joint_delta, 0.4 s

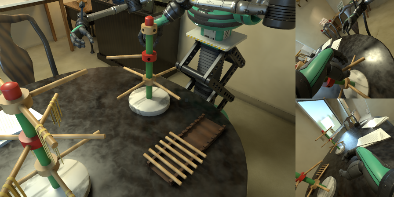R joints 63 50 -52 58 145 -57 -7, 638 -249 220, -11 96 -27, 99 11 1, 30, tips 15 24 124, 24 69 126, 6 69 125, -10 40 67, -21 39 59. L joints 109 45 -96 124 65 -54 48, 461 0 247, 12 -8 -99, -75 65 -14, 26, tips 15 -26 125, 24 -67 126, 6 -67 126, -9 -40 65, -21 -39 59. Torso joints 232. Base. Camera 1019 674 627, -50 -61 -61, -78 63 0

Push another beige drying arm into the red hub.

R501501500502500501501499t500500500i500499500m500500500r500500500l500501500 L553510530501583471472492t500495500i499503499m500503499r499499501l500499500 B500500500
